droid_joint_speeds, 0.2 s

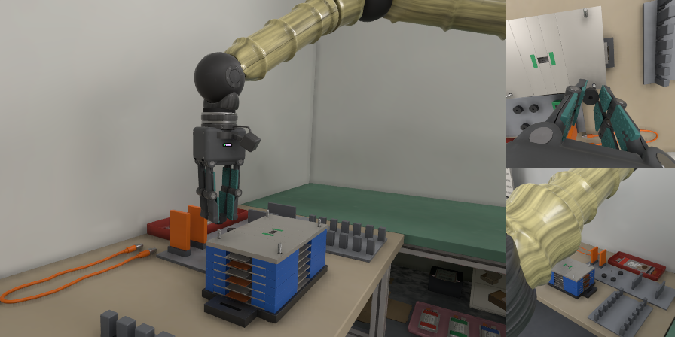R joints 107 11 50 82 -64 -59 -83, 816 46 977, -1 -1 -100, 63 78 -1, 24. Torso joints 772. Base. Camera 596 612 1130, 27 -96 -13, -96 -27 3

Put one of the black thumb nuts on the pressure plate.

[-0.02, -0.05, 0.01, -0.01, -0.01, 0.00, -0.12, 0.82, 0.000, 0.000, 0.000, 0.00]
